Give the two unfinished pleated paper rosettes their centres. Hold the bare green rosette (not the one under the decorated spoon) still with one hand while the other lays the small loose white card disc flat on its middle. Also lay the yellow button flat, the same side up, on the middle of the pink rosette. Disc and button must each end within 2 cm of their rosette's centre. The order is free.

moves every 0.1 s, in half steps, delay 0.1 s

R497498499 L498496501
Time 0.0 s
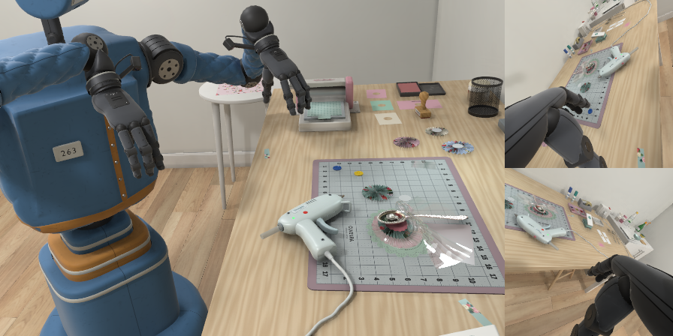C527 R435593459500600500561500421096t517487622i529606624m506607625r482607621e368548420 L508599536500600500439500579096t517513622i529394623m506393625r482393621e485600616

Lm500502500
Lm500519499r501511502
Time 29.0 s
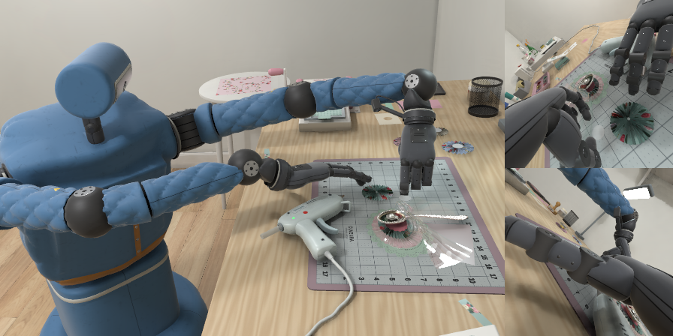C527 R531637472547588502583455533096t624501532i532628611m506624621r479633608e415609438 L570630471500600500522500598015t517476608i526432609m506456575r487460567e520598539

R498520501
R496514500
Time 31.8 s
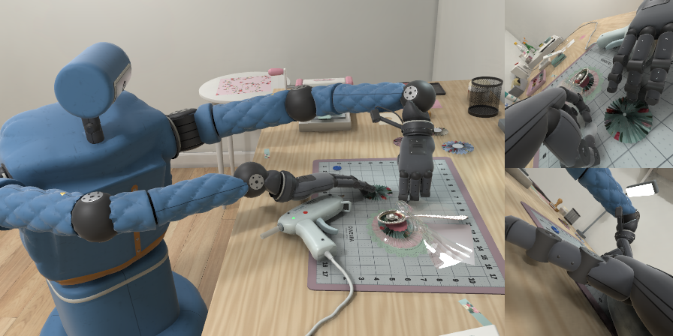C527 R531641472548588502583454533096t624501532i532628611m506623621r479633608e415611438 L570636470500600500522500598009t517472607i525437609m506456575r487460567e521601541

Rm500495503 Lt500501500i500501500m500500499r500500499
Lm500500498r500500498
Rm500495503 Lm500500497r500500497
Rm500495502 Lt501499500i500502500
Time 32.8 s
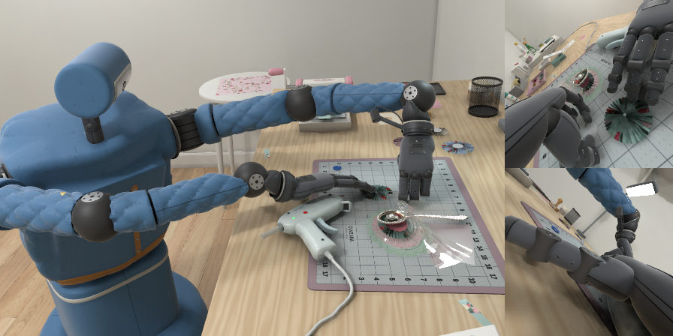C527 R531642472548588502583454533096t624501532i532628611m506624620r479633608e415611438 L570636470500600500522500598009t517472607i525437609m506456572r487460564e521601541

Rm500497503 L498498504
Rm500496504 L498492504502494499500
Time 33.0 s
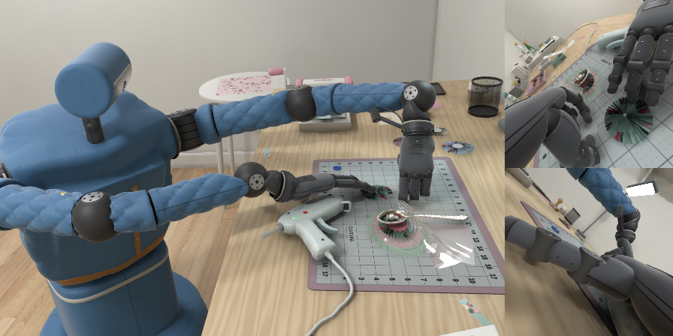C527 R531642472548588502583454533096t624501532i532628611m506624620r479633608e415611438 L570636470499600500522500598009t518472608i525437609m506456572r487460564e521601541

Rm500495505 L498484504502490499500
Rm500494504 L493474504499484498500
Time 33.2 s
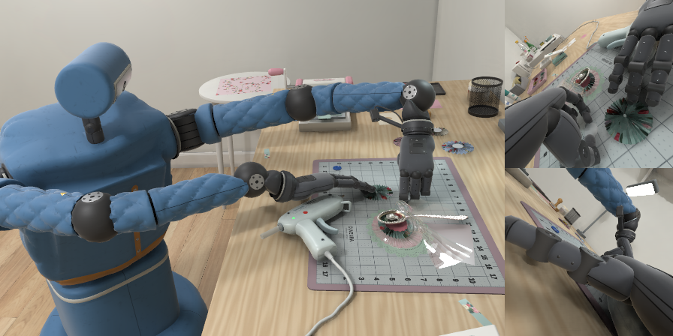C527 R531641472548588502583454533096t624501532i532628611m506625622r479633608e415611438 L570635471500600501518499598009t518472608i525437609m506456572r487460564e521600542

Rm500493503 L487470506499478498500
Rm500496501 L482476509500474500500
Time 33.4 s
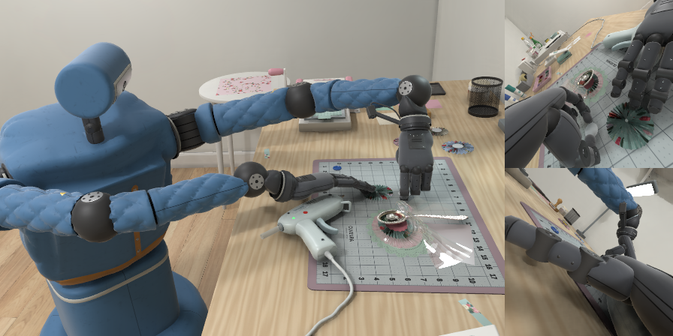C527 R531641472548588502583454533096t624501532i532628611m506624622r479633608e415611438 L569632471500600500510500599009t518472608i525437609m506456572r487460564e521599547

Rm500500499 L477484512500470500500
Rm500502497 L472490515500470500500
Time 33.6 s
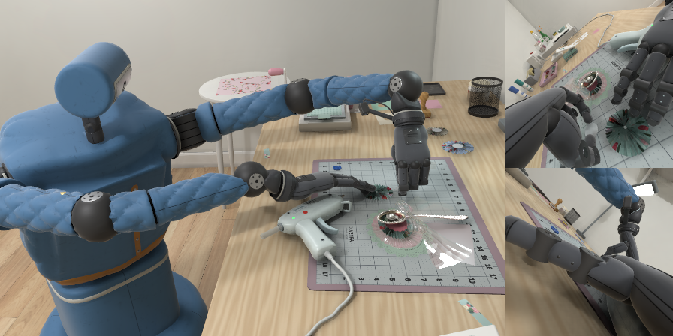C527 R531642472548588502583454533096t624501532i532628611m506625621r479633608e415611438 L567630472500600500499500600009t518472608i525437609m506456572r487460564e521599553

Rm500502497 L466494518500470500500
Rm500500498 L465496519500470500500
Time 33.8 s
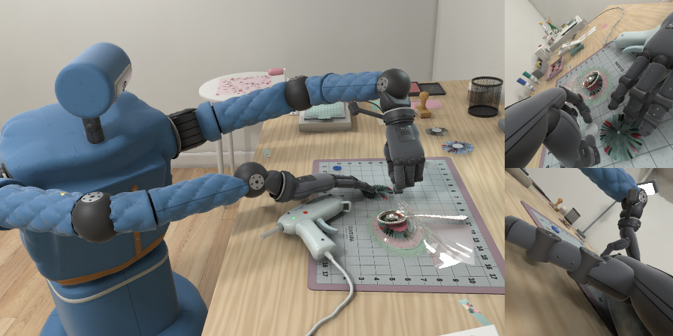C527 R531642472547588502583455533096t624501532i532628611m506627619r479633608e415611438 L564630474500600501487499599009t518472608i525437609m506456572r487460564e520600559

Rm500497501 L465496519498470501500
Rm500494503 L470500516498474501500e496500533
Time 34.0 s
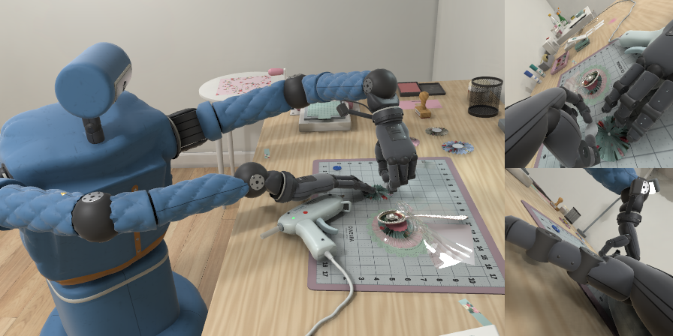C527 R531642472547588502583455533096t624501532i532628611m506626618r479633608e415611438 L560630476500600500476500597009t518472608i525437609m506456572r487460564e519600565

Rm500493505 L478506511500480500500
Rm500495505 L484510508500488500500
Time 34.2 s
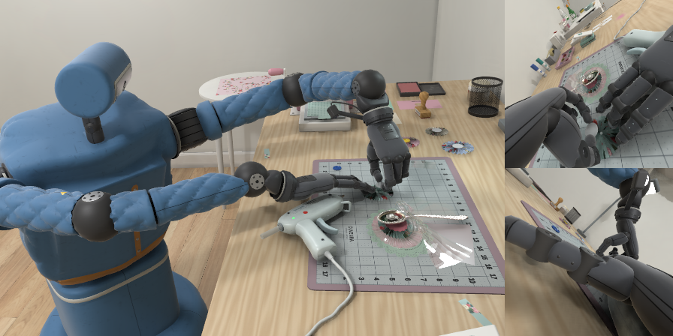C527 R531642472547588502583455533096t624501532i532628611m506625620r479633608e415611438 L558631478500600500468500595009t518472608i525437609m506456572r487460564e518600568

Rm500495505 L489518505
Rm500494504 L495516503
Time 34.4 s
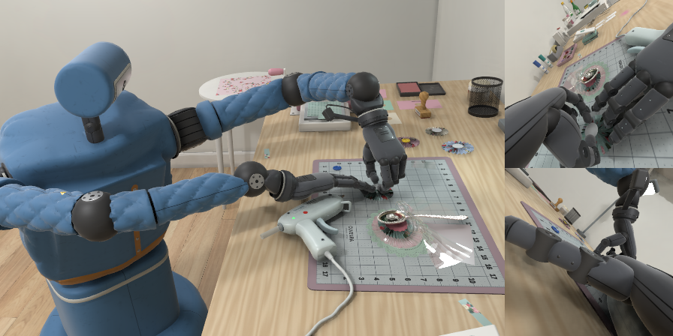C527 R531641472547588502583455533096t624501532i532628611m506625622r479633608e415611438 L557633478500600500466500594009t518472608i525437609m506456572r487460564e518601570

Rm500492503 L498510501t499500500i500502499m500500499
Rm500496501 L498504501
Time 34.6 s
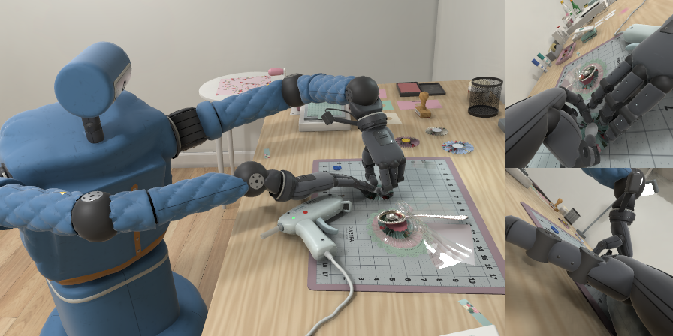C527 R531641472548588502583454533096t624501532i532628611m506624622r479633608e415611438 L557634478500600500466500594009t518472608i525437609m506456572r487460564e518602570

Rm500500498
Rm500502497
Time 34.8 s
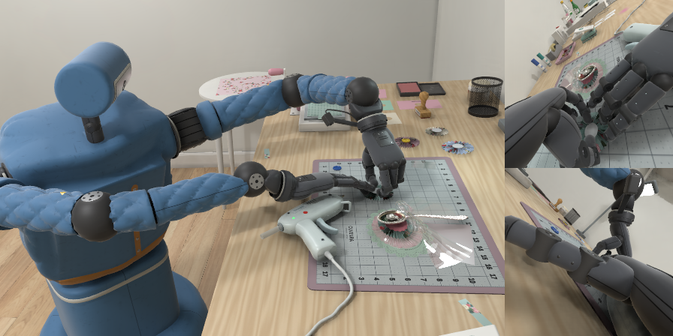C527 R531641472548588502583454533096t624501532i532628611m506625621r479633608e415611438 L557634478500600500466500594009t517473608i525438609m506456571r487460564e518602570

Rm500502497
Rm500499499
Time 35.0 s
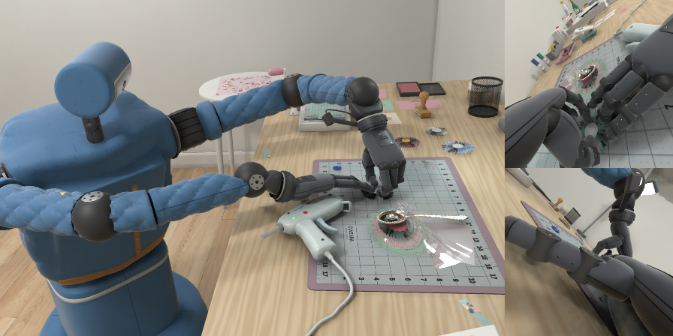C527 R531642472547588502583455533096t624501532i532628611m506627618r479633608e415611438 L557634478500600500466500594009t517473608i525438609m506456571r487460564e518602570

Rm500495502 L497500499i500501500
R494498501m500492505 Li500499500
Rm500494505 Lt500501500
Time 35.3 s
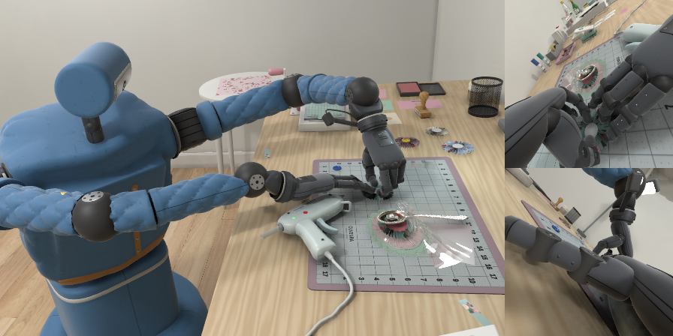C527 R531642472547588502583455533096t624501532i532628611m506626619r479633608e415611438 L557634478500600500466500594009t517473608i525438609m506456571r487460564e518602570

R496500500m500495505 Lt500503500i500498500
Rm500493505 Lt500504501i500497500
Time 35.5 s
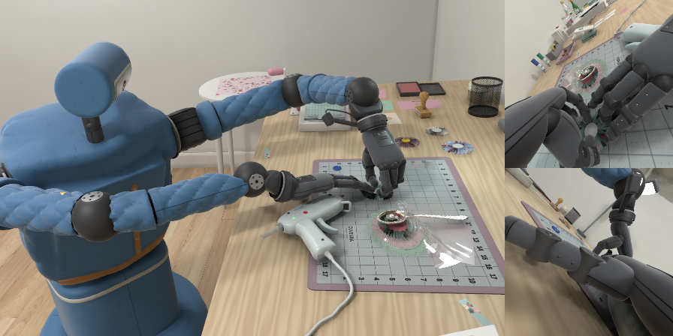C527 R531642472547588502583455532096t624501532i532628611m506625621r479633608e415611438 L557634478500600500466500594010t517473607i525437609m506456571r487460564e518602570

Rm500492504 Lt500505501i500495500
Rm500493502 L498498501t500506501i501492500m500500502r500500501
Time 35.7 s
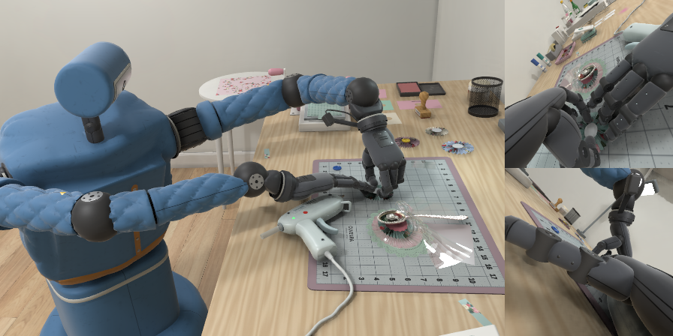C527 R531641472548588502583454532096t624501532i532628611m506625622r479633608e415611438 L557634478500600500466500594013t517475607i526435609m506456571r487460564e518602570

R496504500m500497500 L498494501m500500503r500500502
Rm500500499 L498482501t500504500i500497500m500500503r500500502
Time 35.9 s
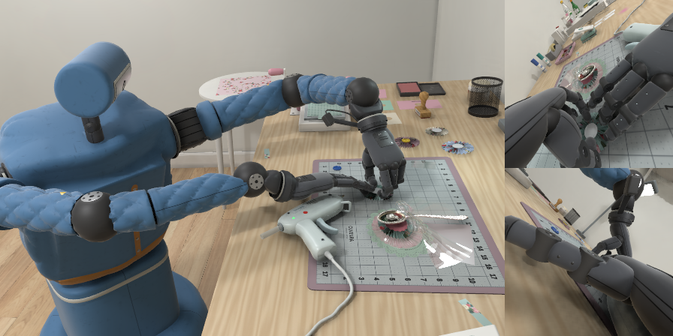C527 R531641472548588502583454532096t624501532i532628611m506624622r479633608e415611438 L557634478500600500466500594018t517478608i526431609m506456572r487460564e518602570

Rm500500499 L497466502i500501500m500500502r500500502
R491490501m500498499 L499444505t500498500
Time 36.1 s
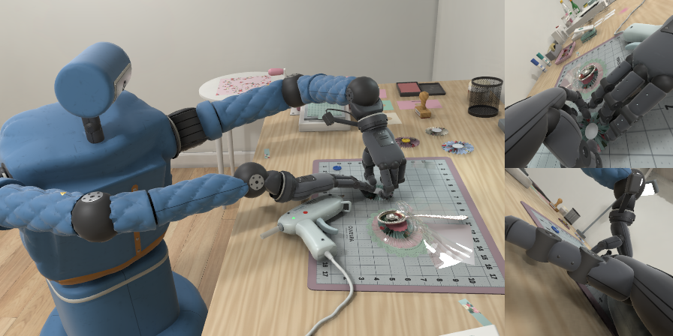C527 R531642472548588502583454532096t624501532i532628611m506626620r479633608e415611438 L557633478500600500467500594021t517480608i526429609m506456574r487460566e518601570

R488474500m500496500 L505428511t500497500
R479454496499500503500m500495502 L511418526502506499500
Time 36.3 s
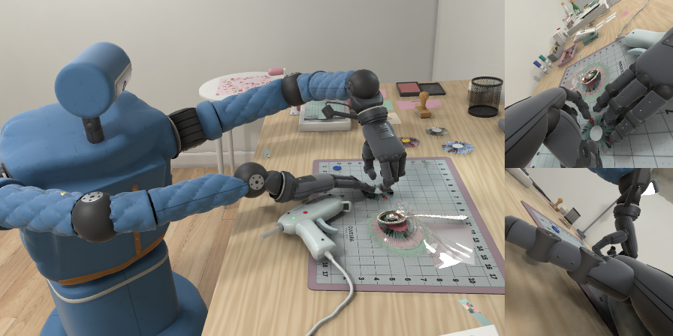C527 R531641472547588502583455533096t624501532i532628611m506624620r479633608e415610437 L557626479500600500467500594020t517480608i526430609m506456574r487460566e518599569

R469444495500502504500m500499501 L518414541502512499500
R451438492497506511500m500501501 L520422544500514500500
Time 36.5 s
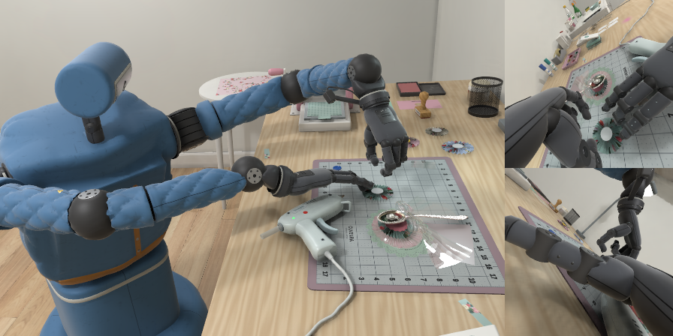C527 R529636472546589502584456532096t624501532i532628611m506622621r479633608e413606435 L559617482500600500469500595018t517478608i526430609m506456574r487460566e518597568

R434438491494512518500m500502500 L518434541500512500500
R426438489495514519500 L513450532502508499500
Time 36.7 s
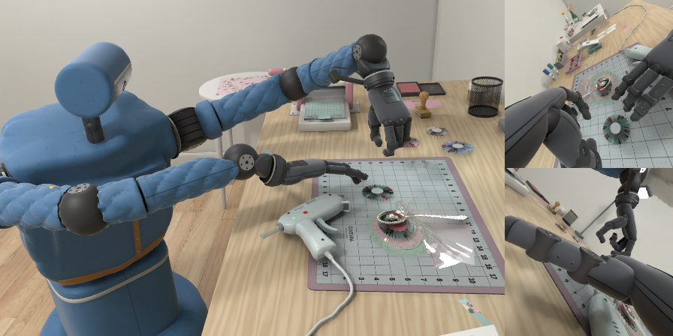C527 R523629471542591499587461530096t624501532i532628611m506623621r479633608e410598431 L562610487500600500474500597018t517478608i526430609m506456574r487460566e517595567

R424440487496514521500 L509462523502506499500
R432446488495512519500e467432492 L505480511e505500478
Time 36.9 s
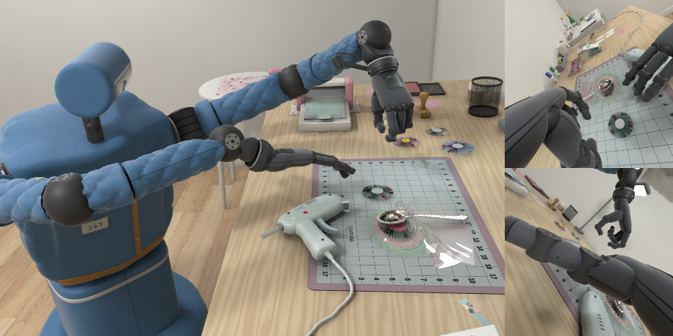C527 R515623469535594495591467526096t624501532i532628611m506623621r479633608e406591429 L563605490500600500477500597018t517478608i526430609m506456574r487460566e517593565

R441454491496510516500e474440499
R454464493497508514500e481462500 L497498502
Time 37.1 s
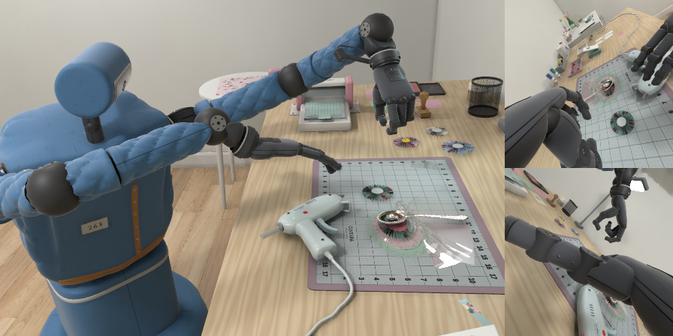C527 R508618468529595492594474523096t624501532i532628611m506624621r479633608e402584428 L564603491500600501478499598018t517478608i526430609m506456574r487460566e518594565

R466474495499506510500
R481486495499504505500
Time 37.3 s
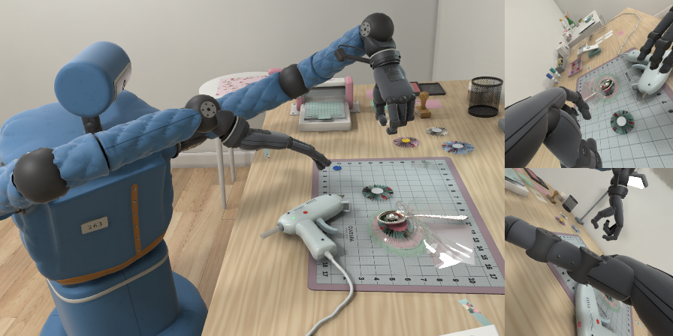C527 R503614467524597491595478520096t624501532i532628611m506624621r479633608e400581428 L564603492500600501478499598018t517478608i526430609m506456574r487460566e518594565

hold
hold
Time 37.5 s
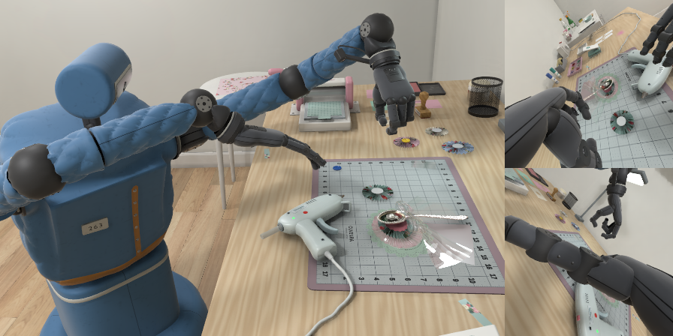C527 R502613467522597490596480519096t624501532i532628611m506624621r479633608e400580428 L564603491500600501478499598018t517478608i526430609m506456574r487460567e518594565

hold
hold
